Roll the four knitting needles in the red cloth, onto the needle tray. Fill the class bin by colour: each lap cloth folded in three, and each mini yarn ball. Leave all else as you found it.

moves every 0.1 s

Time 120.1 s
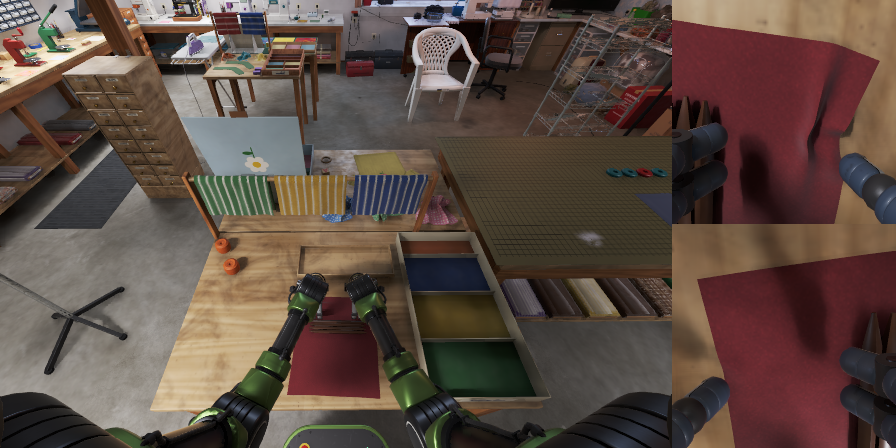C548 R517729357500600497500497400061t500461645i512539647m488539646e547659260 L482729357500600498500502600062t500539645i512460647m488461646e451659261 E500548

R501503498t500505500i500495500m500495500 L503503499t500495500i500505500m500505500
R501504498t500504500i500496500m500497500 L502504499t500498500i500502500
R500504498t500513497i500490498m500490498 L501505500t500488498i500509499m500509499
R500505499t500503500i500497500m500497500 L501505500t500499500i500502500m500502500
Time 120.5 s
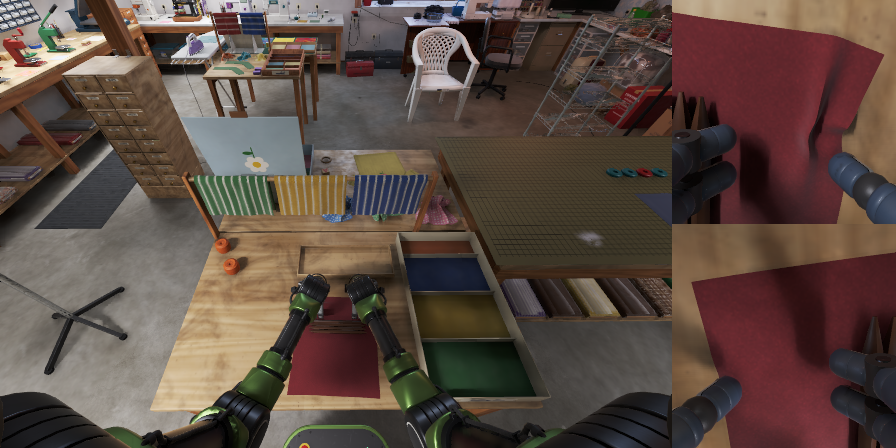C548 R517730357500600497500497400046t500469645i512532646m488532646e547659260 L482730357500600498500502600049t500532645i512466646m488467646e451659261 E500548

R500505499t500497501i500501501m500501501 L500505499t500502501
R500505499i500504501 L500505499
R500504499 L500504499
R500503499t500498500m500501500 L500503499
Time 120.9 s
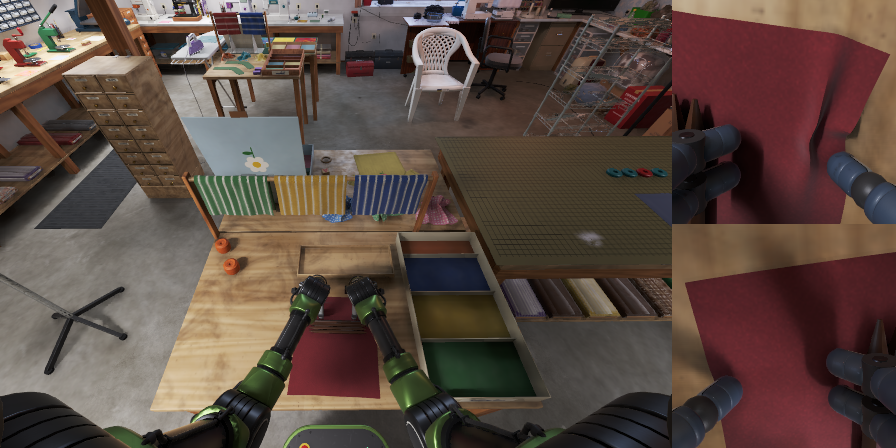C548 R517732356500600497500497400049t500467646i512533647m488533647e547659260 L483732357500600498500502600049t500534646i512467647m488468646e451659262 E500548

hold
hold
Rt500499500
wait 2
Rt500505500i500495500m500495500 L500501499t500495500i500505500m500505500
R500501500
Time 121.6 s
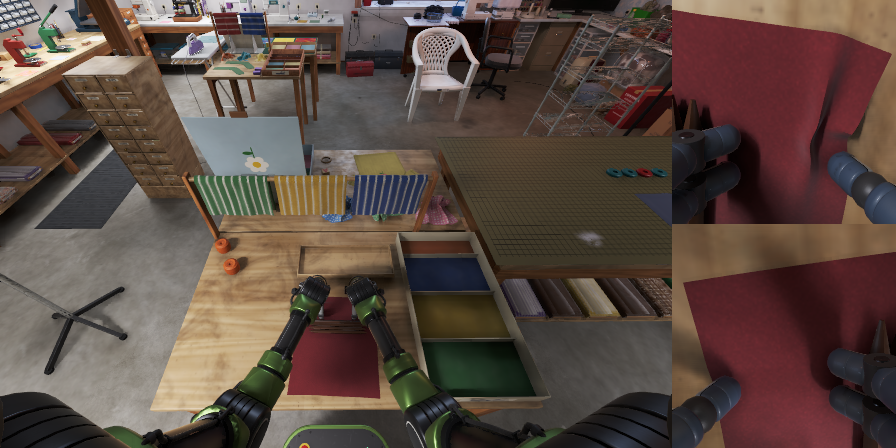C548 R517732357500600498500498400048t500467645i512532647m488533647e547659261 L483732357500600498500502600049t500533646i512468647m488468646e451659262 E500548

Ri500495500m500495500 Lt500495500i500505500
Rt500505500i500495500m500495500 Lt500494500i500505500m500505500
Ri500495500m500495500 Lt500495500i500505500m500504500
Rt500505500i500495500m500495500 Lt500495500i500505500m500504500
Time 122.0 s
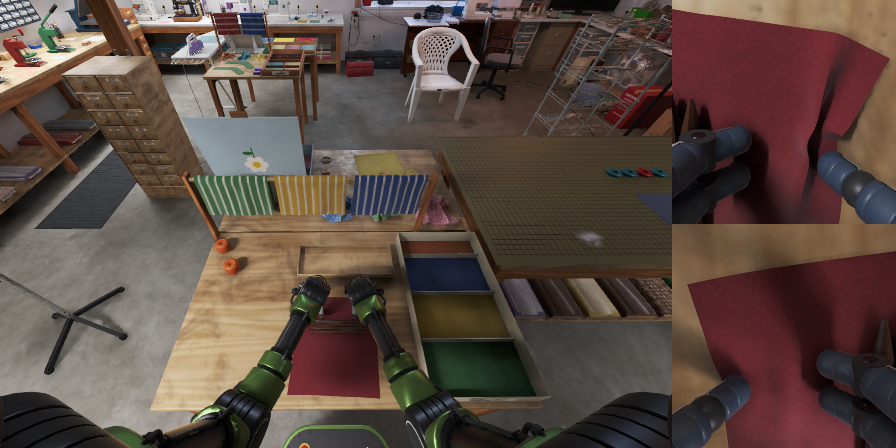C548 R517732357500600498500498400036t500473645i512526647m488526647e547659261 L483732357500600498500502600036t500527646i512474647m488474646e451659262 E500548

Rt500504500i500495500m500495500 Lt500495500i500505500m500504500
Rt500504500i500495500m500495500 Lt500495500i500505500m500504500
Rt500504500i500495500m500495500 Lt500495500i500505500m500504500
Rt500504501i500495500m500495500 Lt500495500i500505500m500504500
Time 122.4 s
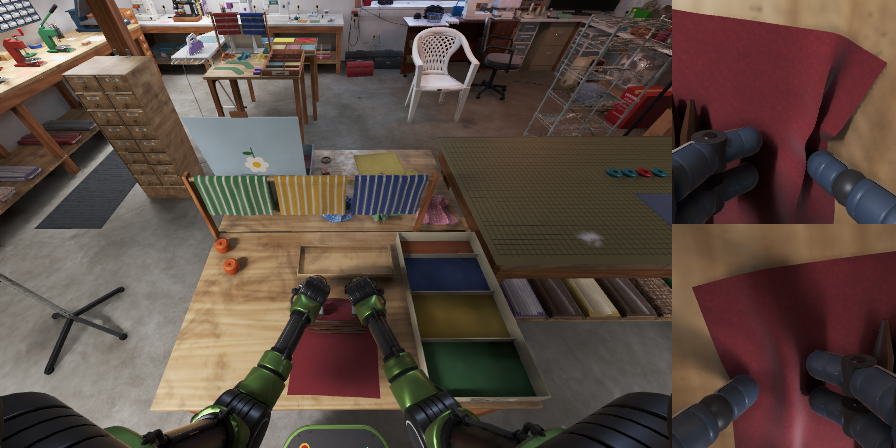C548 R517733357500600498500498400026t500477645i512520647m488520647e547659261 L483732357500600498500502600025t500521646i512480647m488479646e451659262 E500548

Rt500504501i500495500m500495500 Lt500495500i500505500m500504500
Rt500504500i500495500m500495500 Lt500495500i500505500m500504500
Rt500505500i500495500m500495500 Lt500495500i500505500m500504500
Rt500505500i500494500m500495500 Lt500495500i500505500m500504500
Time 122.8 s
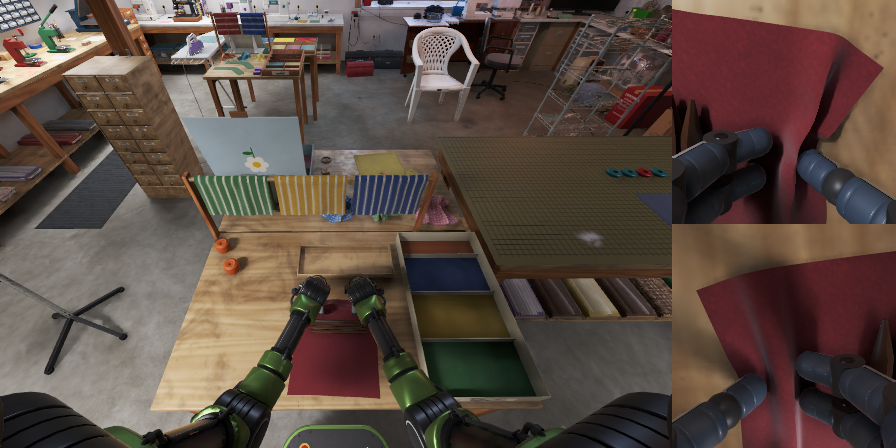C548 R517732357500600498500498400016t500482645i512515647m488515647e547659261 L483733357500600498500502600014t500516645i512485647m488483646e451659262 E500548

Rt500505500i500494500m500495500 Lt500495500i500505500m500504500
Rt500505500i500494500m500494500 Lt500495500i500505500m500504500
Rt500505500i500494500m500494500 Lt500496500i500505500m500504500
Ri500494500m500494500 Lt500496500i500505500m500504500
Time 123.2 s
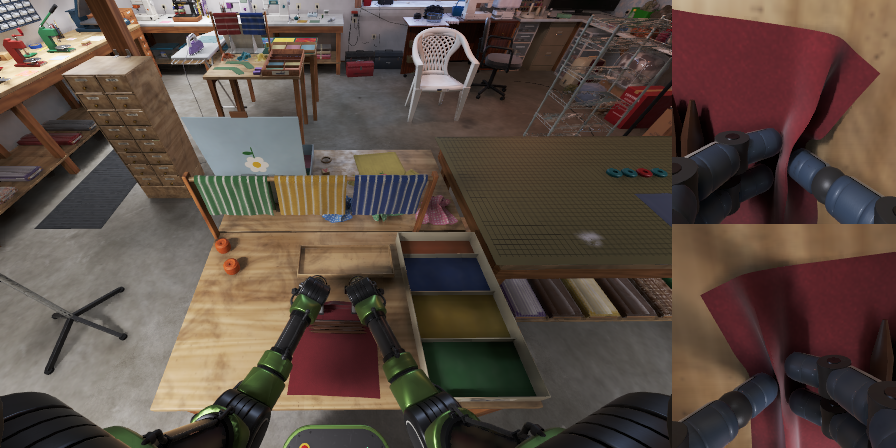C548 R517733357500600498500498400003t500488645i512508647m488509647e547659261 L483733357500600498500502600003t500510645i512491647m488488646e451659262 E500548

Rt500504501i500494500m500494500 Lt500496500i500505500m500504500
Rt500504501i500494500m500494500 Lt500496500i500506500m500504500
Rt500505500m500494499 Lt500496500m500505500
Rt500502499i500498499m500497499 Lt500495500i500506499m500505500
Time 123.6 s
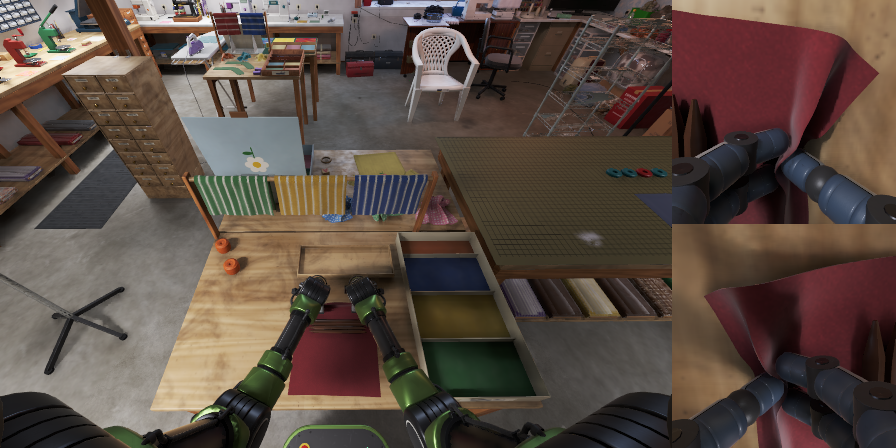C548 R517732357500600498500498400000t500491646i512504648m488505648e547659261 L483732357500600498500502600000t500507646i512494648m488492647e451659262 E500548

Rt500506497i500494497m500494497 Lt500499500i500502499m500505500
Rt500509496i500492496m500491496 Lm500506499
Rt500510496i500491496m500491496 Lm500507499
Lt500495498i500506498m500503498
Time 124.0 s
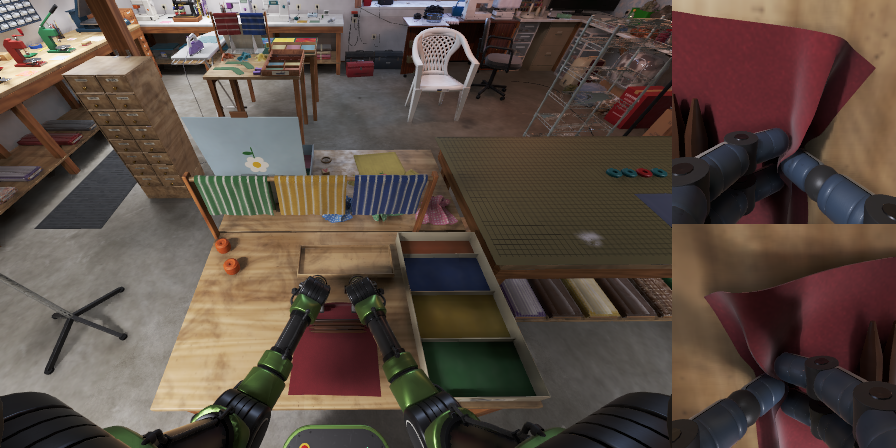C548 R517732357500600498500498400000t500492646i512503647m488504648e547659261 L483732357500600498500502600000t500507646i512494648m488495648e451659262 E500548

R500499498 L500499499t500491497i500508497m500505497
R500496497 L500496499t500489495i500509496m500506496
R500491496501500499500 L500491498501500500500
R500486495502500499500 L500485497502500500500
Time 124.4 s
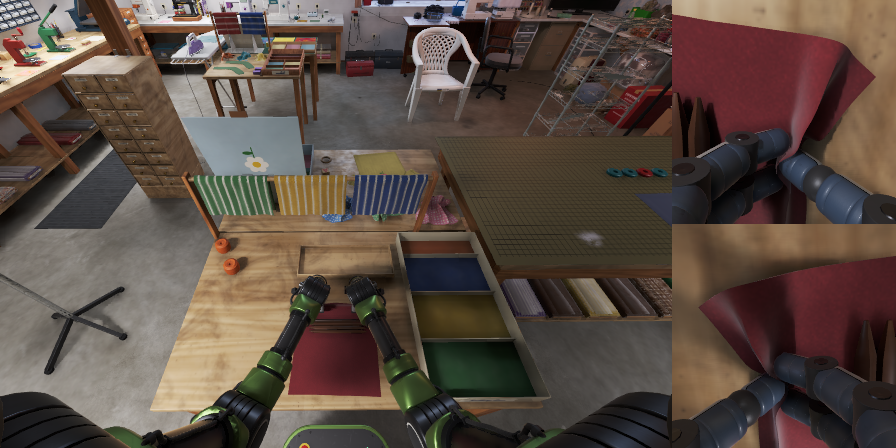C548 R517731356500600498500498400000t500492646i512503647m488504648e547659260 L483731356500600498500502600000t500506646i512494648m488494647e451659261 E500548

R500483493503500500500 L499482495503500500500
R500482491503500500500 L499482493503500500500
R500484488504500500500 L500484490504500500500
R500485487504500500500 L500485488504500500500
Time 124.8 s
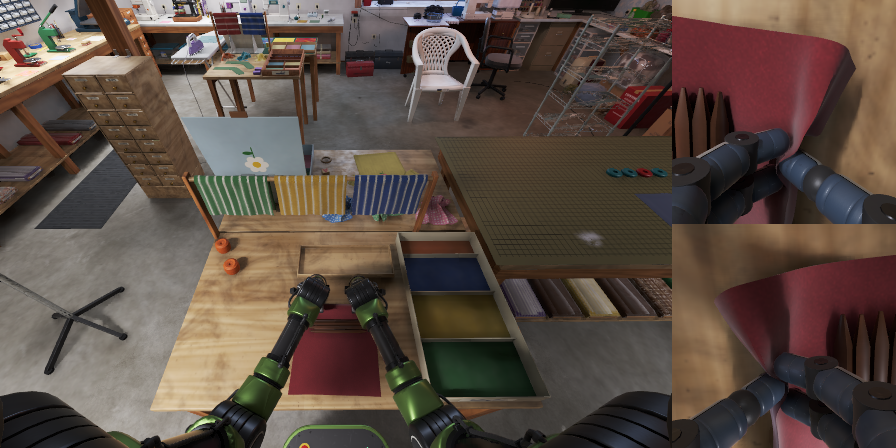C548 R517725353501600502500502400000t500492646i512503647m488504648e548660256 L483725355501600502500498600000t500506646i512494648m488494647e450660257 E500548

R500487485504500500500 L500487486504500500500
R500488485504500500500 L500489484504500500500
R500491483504500500500 L500491483504500500500
R500494481504500500500 L500494481504500500500
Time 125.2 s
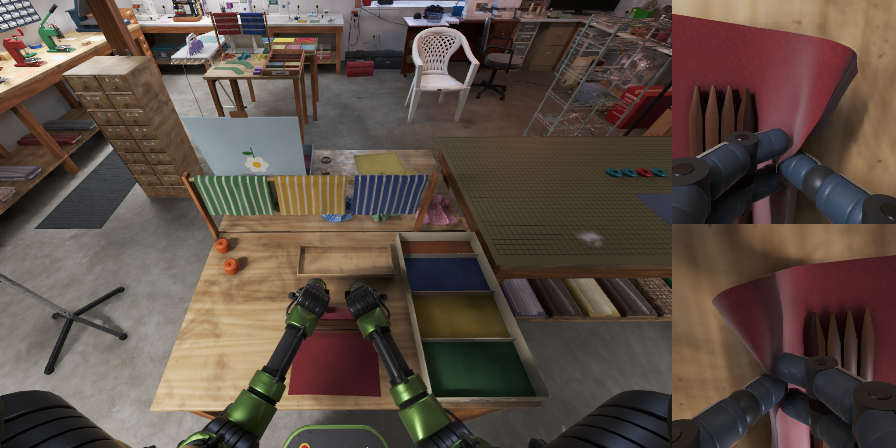C548 R517722348500600507500507400000t500492646i512503647m488504648e551661249 L483722350501600507500493600000t500506646i512494648m488494647e447661250 E500548

R500496480505500500500 L500496480505500500500
R501499480505500500500 L501499480505500500500
R500502480506500500500 L500502480506500500500
R500504481506500500500 L500504481506500500500
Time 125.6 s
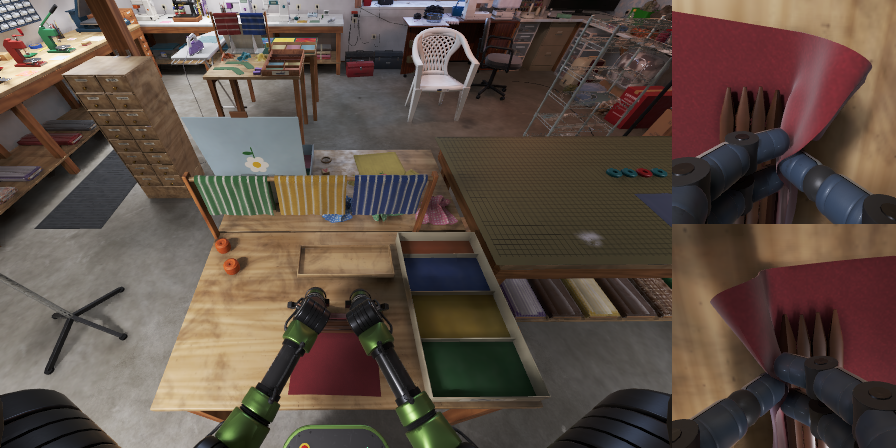C548 R517722342500599513500513401000t500492646i512503647m488504648e554661241 L483722344500599513500487599000t500506646i512494648m488494647e444661243 E500548

R500507481506500500500 L500507482506500500500
R500509482506500500500 L500509483506500500500
R500509485505500500500 L500510485505500500500
R500509489504500500500 L500508489504500500500
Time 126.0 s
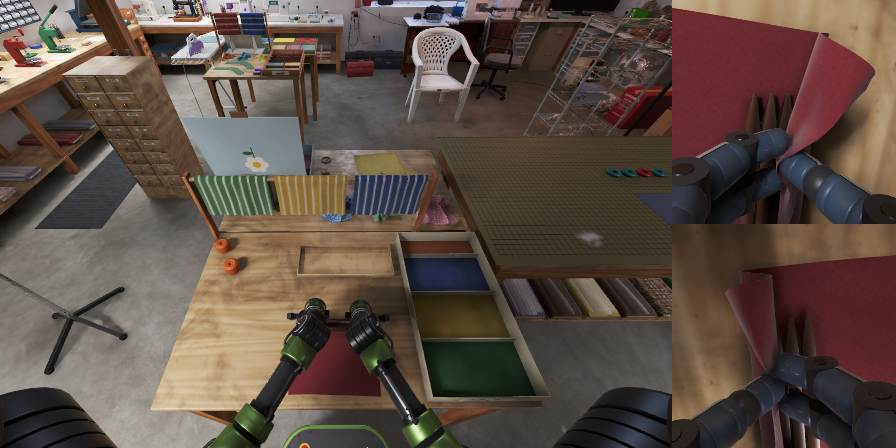C548 R517724337500598519500519402000t500492646i512503647m488504648e558661235 L483724339500598519500481598000t500506646i512494648m488494647e440661237 E500548

R500506493 L500506493
hold
L499501498
hold
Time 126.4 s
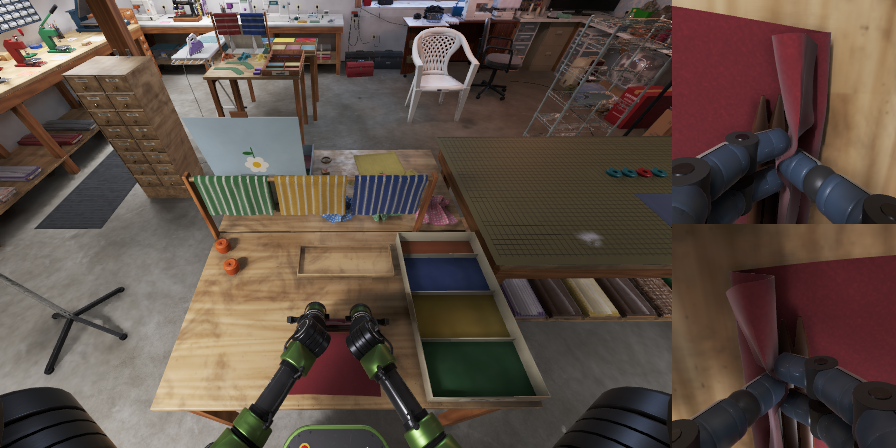C548 R517726336500598521500521402000t500492646i512503647m488504647e559661233 L483726337500598521500479598000t500506646i512494648m488494647e439661235 E500548

hold
hold
hold
hold
R500501498 L500500498
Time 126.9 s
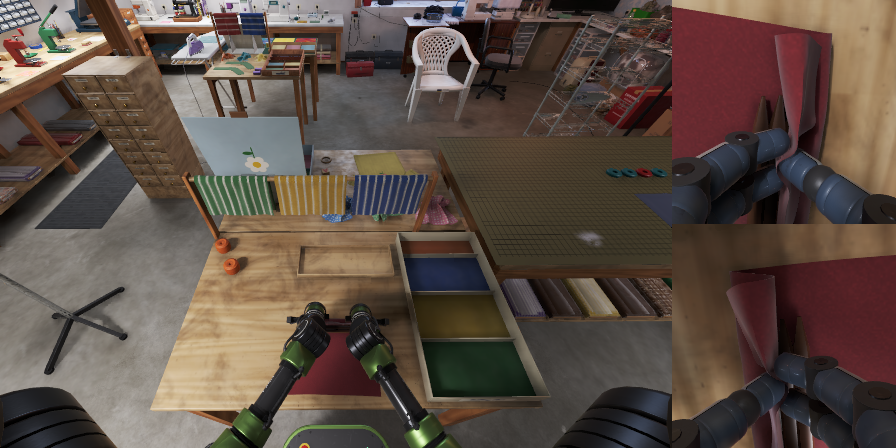C548 R517726336500598521500521402000t500492646i512503647m488504647e559661233 L483726337500598521500479598000t500506646i512494648m488494647e439661235 E500548

R500502497 L500501497
R501503496 L500503496
R501503495 L500504495
R501504495 L500504495
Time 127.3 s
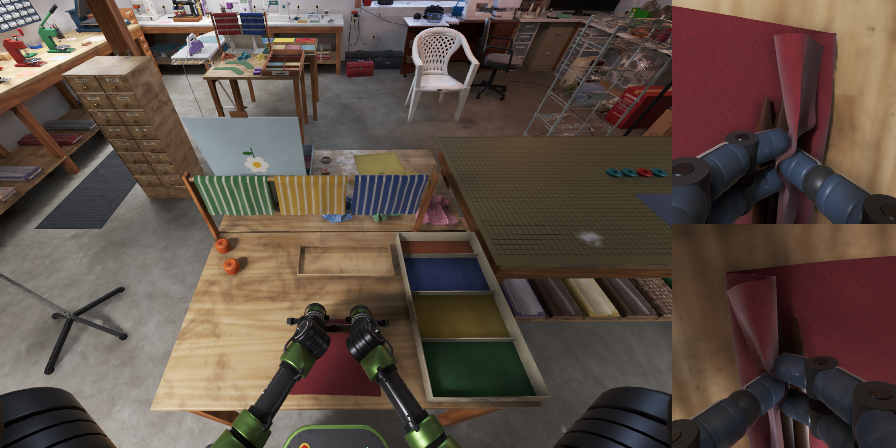C548 R517727335500598521500521402000t500492646i512503647m488504647e559661233 L483727337500598521500479598000t500506646i512494648m488494647e439661235 E500548

R500504495 L499504495
R500504496 L499504496
R500504496 L500504497
hold
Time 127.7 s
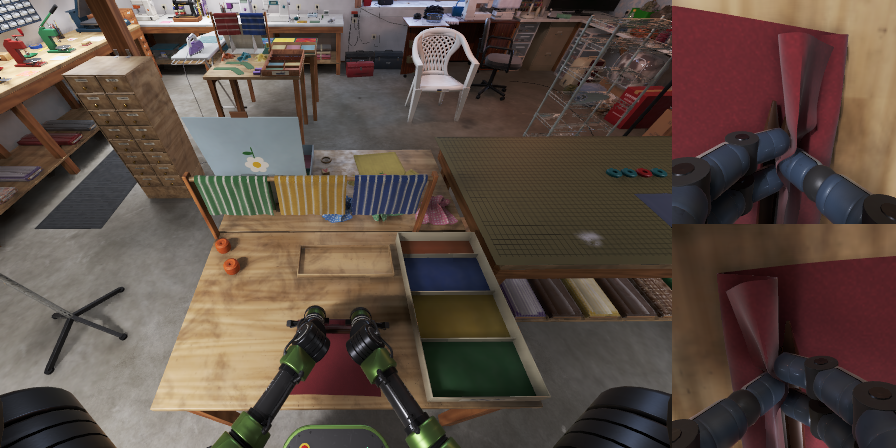C548 R517728334500598521500521402000t500492646i512503647m488504647e560661232 L483728336500598521500479598000t500506646i512494648m488494647e438661234 E500548

L500501498
hold
hold
hold
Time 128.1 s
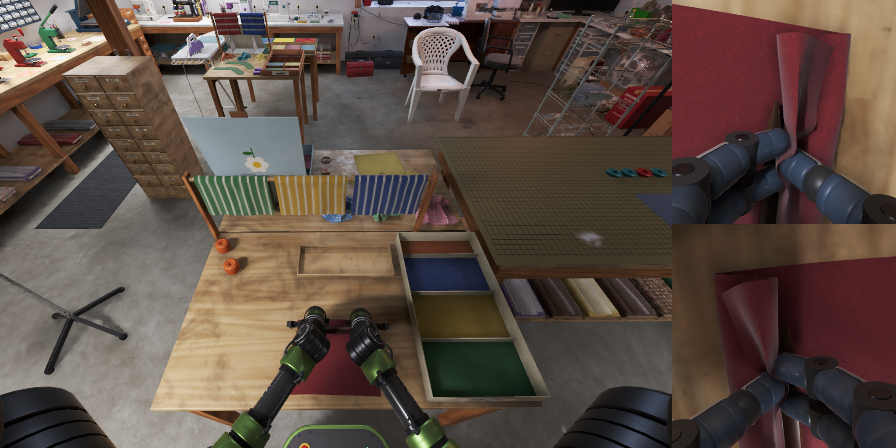C548 R517728334500598521500521402000t500492646i512503647m488504647e560661232 L483728335500598521500479598000t500506646i512494648m488494647e438661234 E500548

R500500498 L500499497t500491496
R500500495t500504498i500498498m500498498 L500500495t500497497i500503497m500502498
R500500492t500493499i500510499m500509499 L500500492t500508499i500492499m500492500
R500500489t500486499i500518499m500517499 L500501489t500516500i500485499m500485500
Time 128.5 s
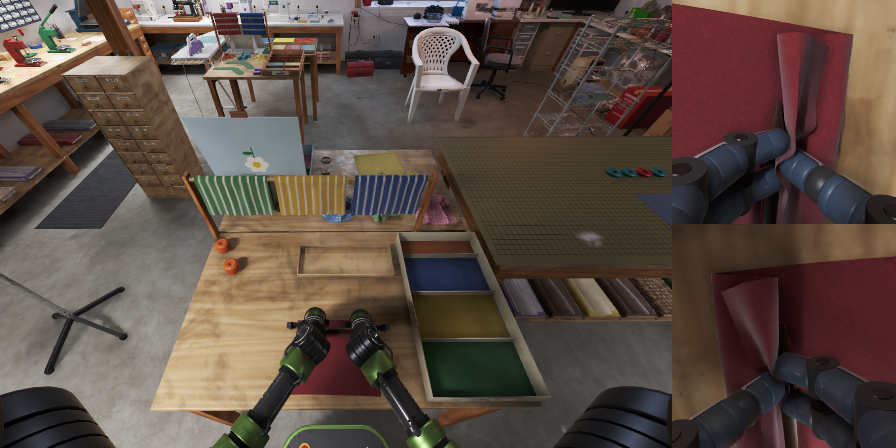C548 R517729333500598520500520402000t500491645i512505647m488505647e560661231 L483729334500598521500479598000t500507645i512494646m488493646e438661233 E500548

R500500488t500484500i500519500m500518500 L500501488t500517500i500483500m500484500
R500501488t500490500i500512500m500512500 L500501487t500511500i500489500m500489500
R500501488499500500500 L500500488499500500500m500495500
R500500488i500501500 L500500488
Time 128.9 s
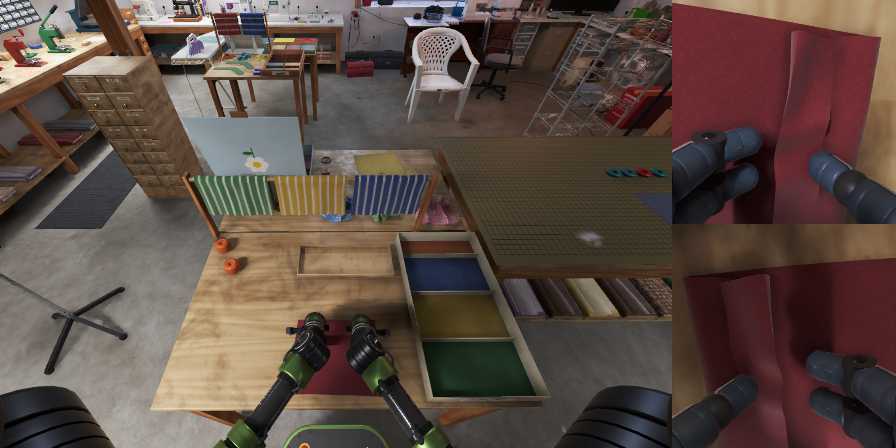C548 R517729329500598520500520402028t500477645i512522646m488522646e562660229 L483729330500598520500480598028t500523645i512479646m488478646e436661231 E500548

R500500487 L500500487
R500500487499500500500 L499500487499500500500
R500501487498500500500 L499500487
R500500488 L500500488498500500500
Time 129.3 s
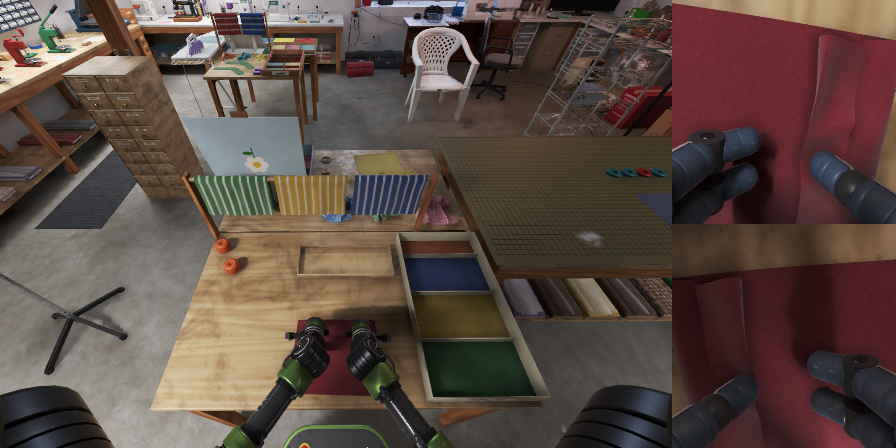C548 R517729325500598519500519402028t500477645i512522646m488522646e564660227 L482729326500598519500481598028t500523645i512478646m488478646e434660229 E500548

R500499488498500500500 L500499488
R500497488498500500500 L500497488497500500500
R500495489496500500500 L500495489496500500500
R500492491495500500500 L500492490495500500500
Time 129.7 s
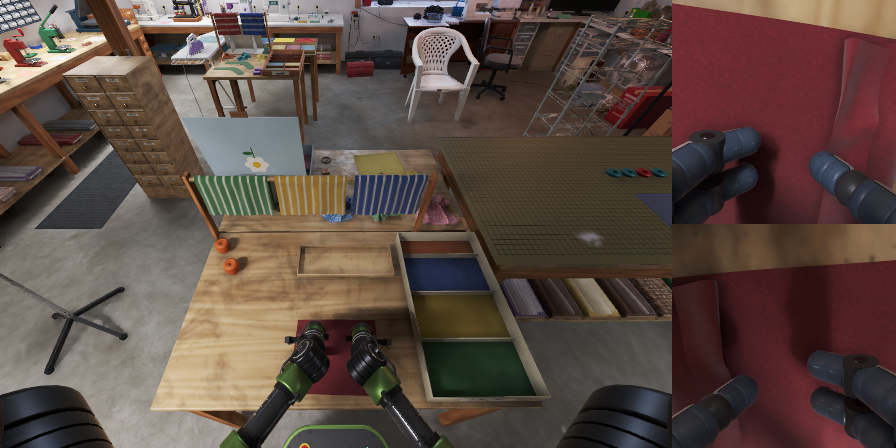C548 R517729321500599516500516401028t500477645i512522646m488522646e566659226 L482729322500599516500484599028t500523645i512478646m488478646e433660228 E500548

R500490492495500500500 L500491492495500500500
R500490493495500500500 L500490493495500500500
R499491494496500500500 L500491495496500500500
R499493496497500500500 L500493496497500500500
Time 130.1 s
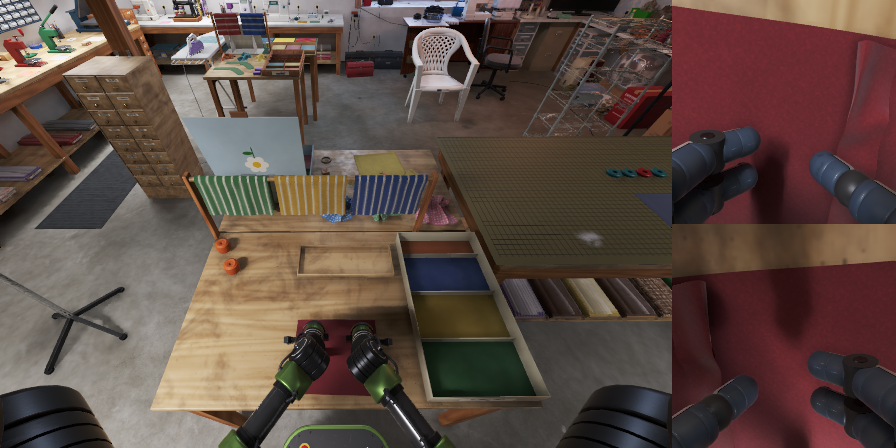C548 R517726319500599511500511401028t500477645i512522646m488522646e566659225 L482726320500599511500489599028t500523645i512478646m488478646e432660227 E500548

R499496497498500500500 L500495497498500500500
hold
hold
hold
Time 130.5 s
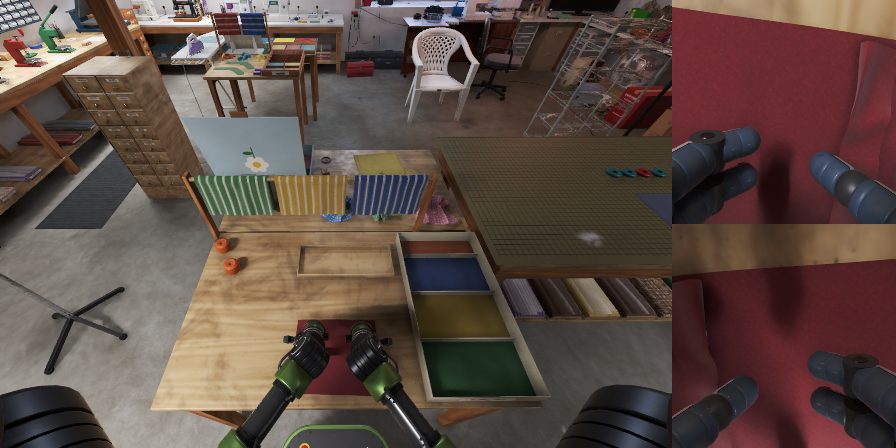C548 R517725318500600509500509400028t500477645i512522646m488522646e566659226 L482725319500600509500491600028t500523645i512478646m488478646e433660227 E500548

R500499494499500500500t500495500i500505500m500505500 L500500495499500500500t500505500i500495500m500495500
R500499489498500500500t500487500i500514500m500513500 L499500489498500500500t500513500i500486500m500487500
R500499481497500500500t500485500i500516500m500515500 L497500480497500500500t500515500i500484500m500485500
R499499475496500500500i500512500 L496499474496500500500i500488500
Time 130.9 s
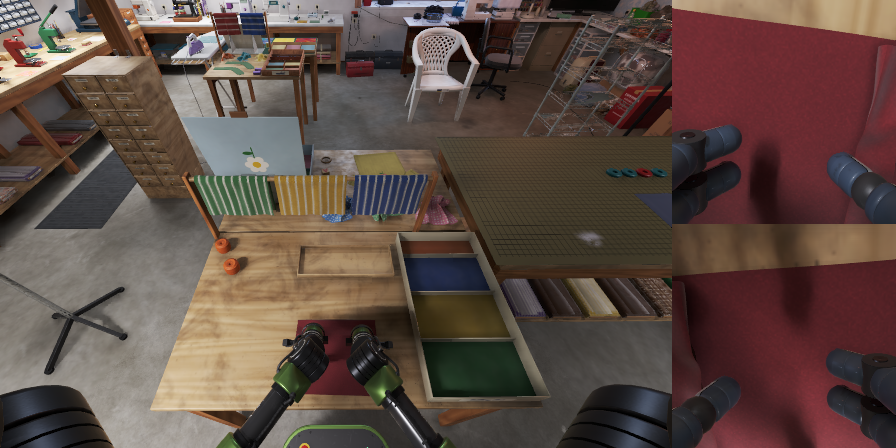C548 R517725314500600507500507400053t500464645i512534647m488534647e567659224 L482725315500600507500493600053t500535645i512466646m488466647e431659226 E500548

R498500471495500500500 L495500471495500500500
R498501469494500500500 L495501470494500499500
R498504470 L494505470
R499507472497500500500 L495508472497500500500
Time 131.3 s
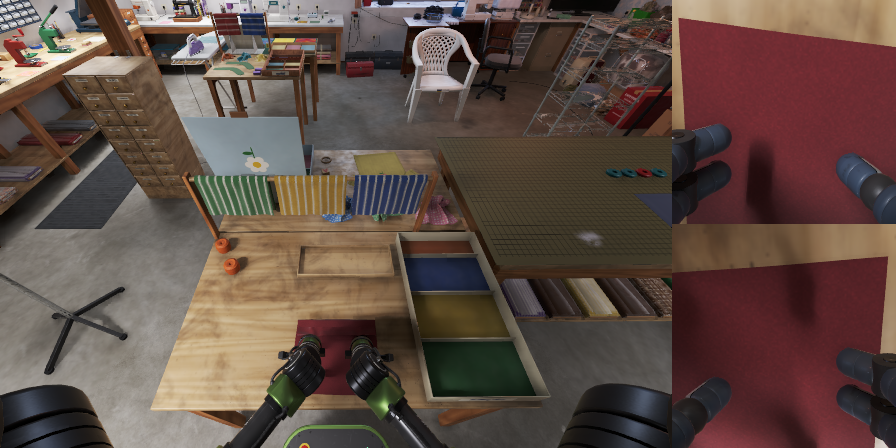C548 R516725304501600501500501400060t500461645i512538646m488537646e571657222 L480726306501600501500499600059t500539645i512462646m488463646e427658222 E500548

R500510477 L496510477
R500510482 L497509483
R500507489 L498506490
hold
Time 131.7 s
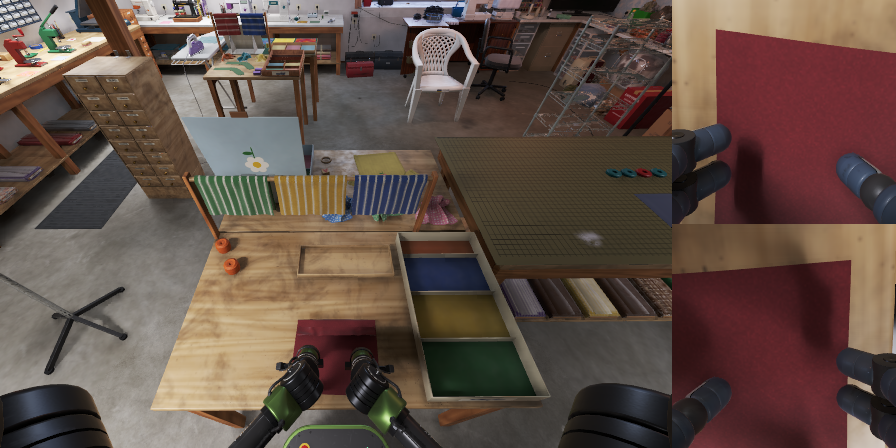C548 R516728299501600500500500400060t500461645i512538646m488538646e575656221 L479728300500600500500500600060t500539645i512462646m488462646e423656220 E500548

hold
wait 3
R499501500 L500502500
R499503500 L500504501
R499506501 L500506501
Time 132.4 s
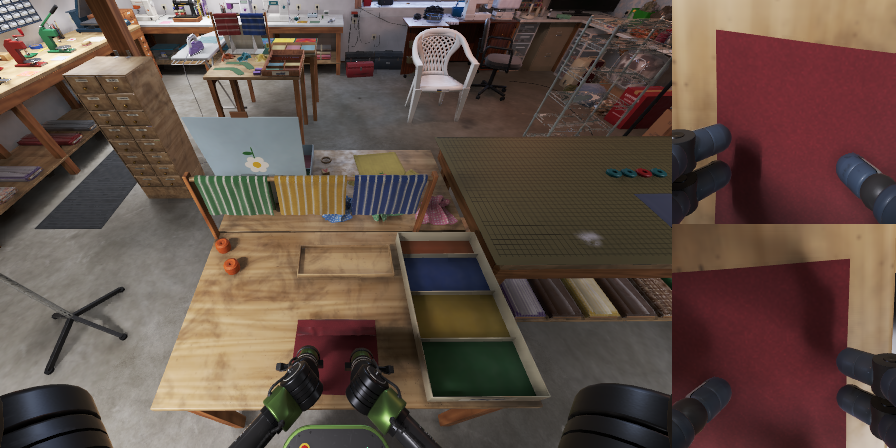C548 R516729299501600500500500400060t500461645i512538646m488538646e575656221 L479729300500600500500500600060t500539645i512462646m488462646e423656220 E500548

R499508501 L500508502
R499509502 L500509501
R499508502 L500509502
R499507502 L500508501
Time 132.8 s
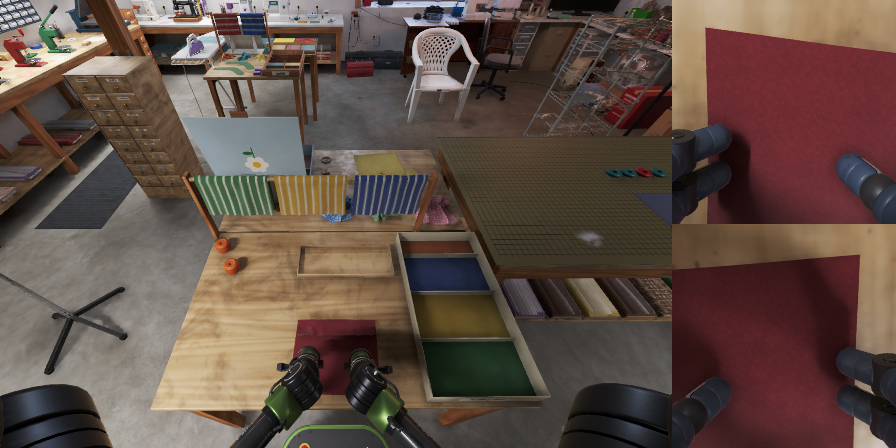C548 R515732299501600500500500400060t500461645i512538646m488538646e574657222 L479732301500600500500500600060t500539645i512462646m488462646e424657220 E500548

R499505501 L500506501
hold
hold
hold
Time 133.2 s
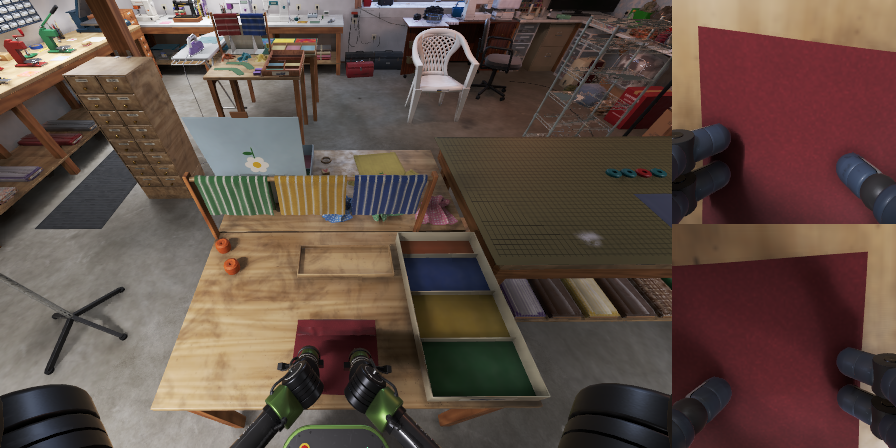C548 R515733300500600500500500400060t500461645i512538646m488538646e574657223 L479733301500600500500500600060t500539645i512462646m488462646e424657221 E500548

Rt500505500i500495500m500495500 Lt500495500i500505500m500505500
hold
hold
Rt500505500i500495500m500495500 Lt500495500i500505500m500505500
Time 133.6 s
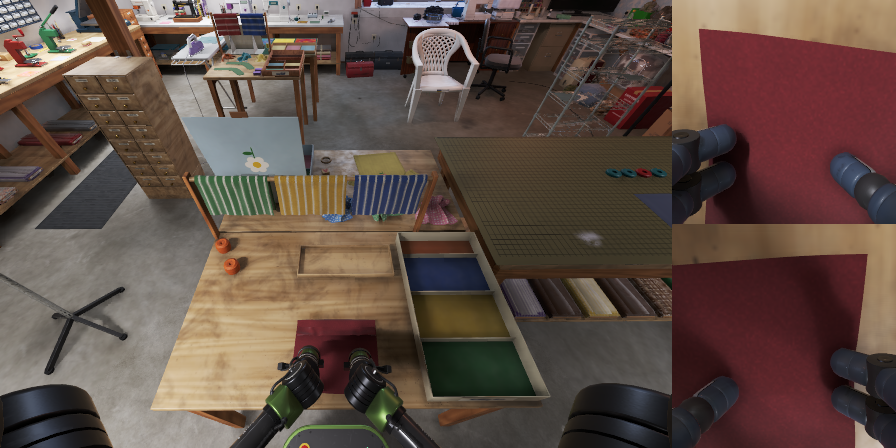C548 R515733300500600500500500400052t500466645i512534646m488534646e574657223 L479733302500600500500500600053t500535645i512465646m488466646e424657221 E500548

Ri500495500m500495500
Rt500504500i500495500 Lt500496501i500504501m500504501
Rt500504500i500495500m500496500 Lt500496501i500504501m500504501
Rt500504500i500495500m500496500 Lt500495500i500504500m500504500
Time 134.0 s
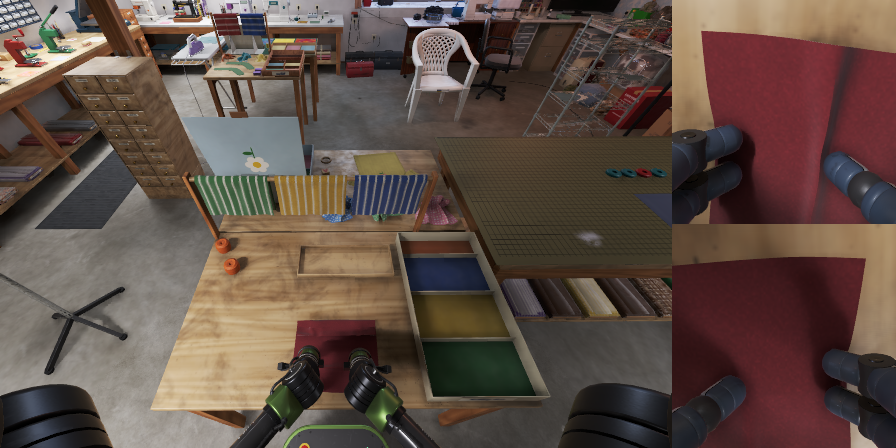C548 R515733300500600500500500400042t500470645i512529646m488530646e574657223 L480733302501600500500500600045t500531646i512469647m488469647e424657221 E500548

Rt500504500i500495500m500496500 L499503499t500494500i500505500m500505500
Rt500504500i500495500m500496500 Lt500494500i500505500m500505500
Rt500504500i500496500m500496500 Lt500495500i500505500
Rt500504500i500496500m500496500 Lt500495500i500505500m500505500
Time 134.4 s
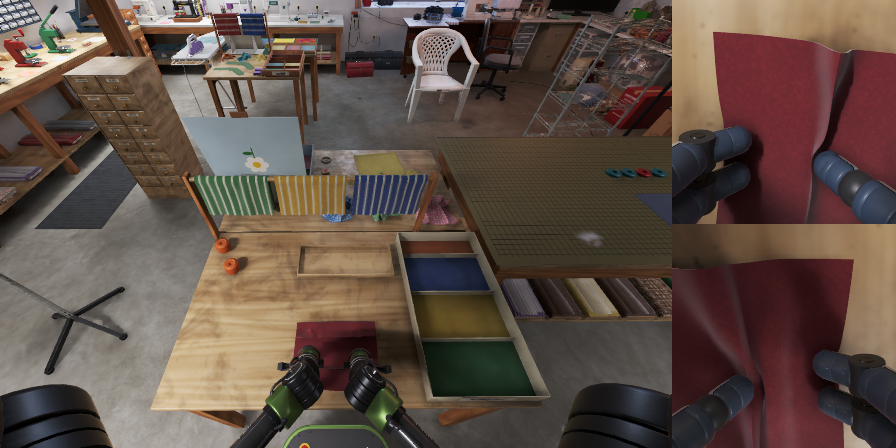C548 R515733300500600500500500400033t500475645i512524646m488525646e574657223 L480733302501600501500500600035t500525646i512474646m488474646e424657221 E500548

Rt500504500i500496500m500496500 Lt500495500i500504500m500505500
Rt500504500i500496500m500496500 Lt500495500i500504500
Rt500504500i500496500m500496500 Lt500495500i500504500m500504500
Rt500504500i500496500 Lt500495500i500504500m500504500
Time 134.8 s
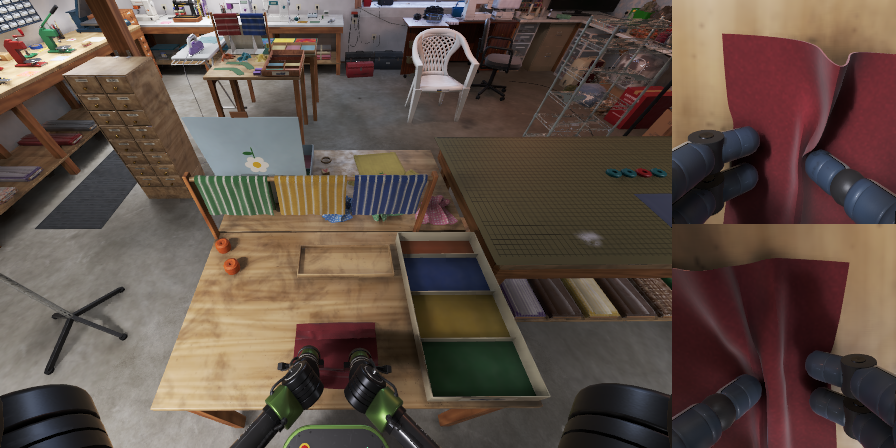C548 R515733300500600500500500400025t500479645i512520646m488521646e574657223 L480733302501600501500499600025t500520645i512478646m488479646e424657221 E500548

Rt500504501i500496501m500496501 Lt500495500i500504500m500504500
Rt500504501i500496501 Lt500495500i500504500m500504500
Rt500504500i500496500m500496500 Lt500495500i500504500m500504500
R501502499t500506500i500494500m500495500 Lt500495500i500504500m500504500
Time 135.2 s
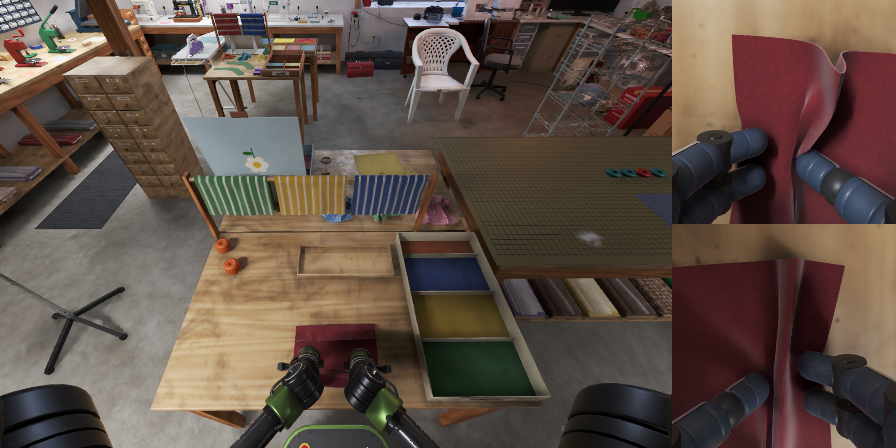C548 R515733300500600500500500400016t500483646i512516647m488517647e574657223 L480733302501600501500499600015t500515645i512483646m488483646e424657221 E500548

Rt500506500i500494500m500495500 Lt500495500i500504500m500504500
Rt500505500i500495500m500495500 Lt500495500i500504500m500504500
Rt500505500i500495500m500495500 Lt500496500i500504500m500504500
Rt500505500i500495500m500495500 Lt500496500m500504500
